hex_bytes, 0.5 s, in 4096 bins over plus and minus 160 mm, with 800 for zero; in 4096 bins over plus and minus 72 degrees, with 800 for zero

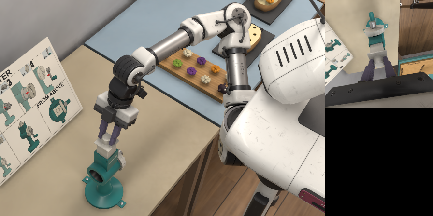R -17 1232 893, -20 94 -28, 82 0 -57, 27. Base. Camera 1532, 9 77 63, 99 -11 0

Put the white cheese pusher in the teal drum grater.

81B7F7854800800800CF8800800800
